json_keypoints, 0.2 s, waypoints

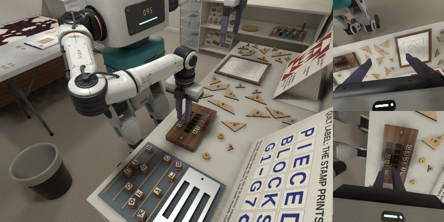R 385 -92 858, 0 0 -100, 99 11 0, 24. L 339 340 1037, 0 0 -100, 0 100 0, 128. Base. Camera 691 -540 1387, -49 56 -67, 77 63 -4
{"right": {"points": [385.0, -92.5, 978.2, 362.8, -94.6, 858.2, 406.7, -89.6, 858.1]}, "left": {"points": [339.3, 340.3, 1157.0, 339.2, 414.1, 1036.9, 339.4, 266.1, 1037.1]}, "base": [0.0, 0.0, 0.000]}

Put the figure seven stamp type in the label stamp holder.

{"right": {"points": [397.4, -128.4, 979.2, 375.1, -130.3, 859.2, 419.1, -125.7, 859.1]}}
